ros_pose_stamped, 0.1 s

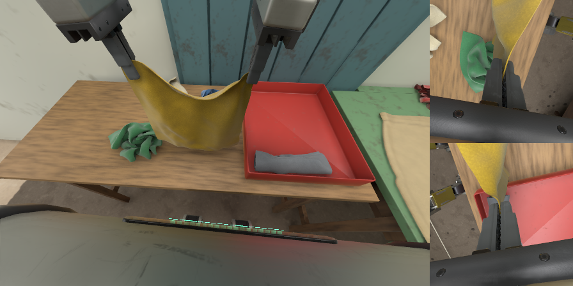R 367 -44 1107, 0 9 -100, 100 3 0, 2. L 361 189 1107, 0 -9 -100, -100 -3 0, 2. Base. Head 5 58. Camera 109 6 1268, 53 5 -85, 9 -100 0
right_pose: {position: {x: 0.3666, y: -0.0437, z: 1.1073}, orientation: {x: -0.695, y: -0.718, z: -0.032, w: 0.030}}
right_gripper: {position: 0.0020}
left_pose: {position: {x: 0.3611, y: 0.1887, z: 1.1067}, orientation: {x: 0.716, y: -0.697, z: 0.033, w: 0.031}}
left_gripper: {position: 0.0020}
base: {forward: 0.0000, left: 0.0000, turn_left: 0.000}
head: {pan: 0.088, tilt: 1.011}

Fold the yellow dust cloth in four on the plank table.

right_pose: {position: {x: 0.3667, y: -0.0438, z: 1.1074}, orientation: {x: -0.695, y: -0.717, z: -0.032, w: 0.029}}
right_gripper: {position: 0.0037}
left_pose: {position: {x: 0.3611, y: 0.1887, z: 1.1068}, orientation: {x: 0.716, y: -0.697, z: 0.033, w: 0.031}}
left_gripper: {position: 0.0002}
base: {forward: -0.0001, left: 0.0000, turn_left: 0.000}
